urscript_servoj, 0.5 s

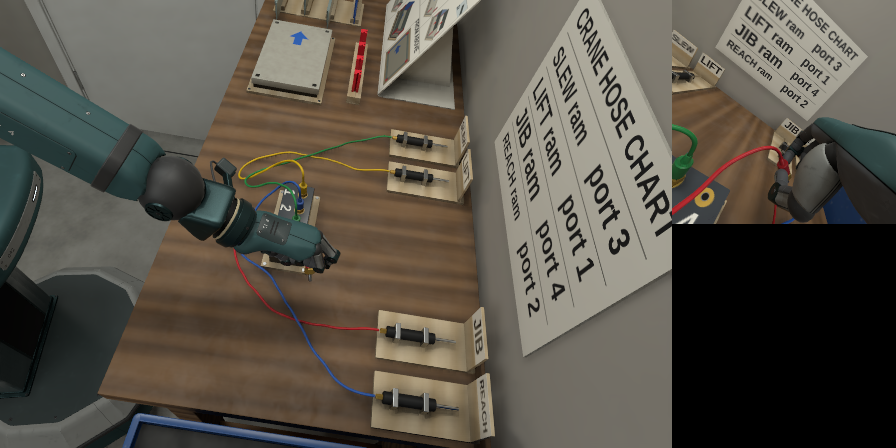R joints 15 17 108 -1 5, 668 -141 90, 34 -3 -94, 89 -31 33, 3, tips 17 35 106, 18 60 108, 7 45 64. Torso joints 469. Camera 614 -436 653, 15 55 -83, 99 -9 11
servoj([0.2573, 0.2908, 1.8795, -0.0136, 0.0926])
rq_move(247)
set_thumb([0.017, 0.035, 0.106])
set_index([0.018, 0.060, 0.108])
set_middle([0.007, 0.045, 0.064])
set_torso([0.469])

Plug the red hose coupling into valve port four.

servoj([0.2328, 0.2457, 1.9513, -0.0376, 0.4800])
rq_move(255)
set_thumb([0.018, 0.038, 0.105])
set_index([0.019, 0.056, 0.106])
set_middle([0.007, 0.045, 0.063])
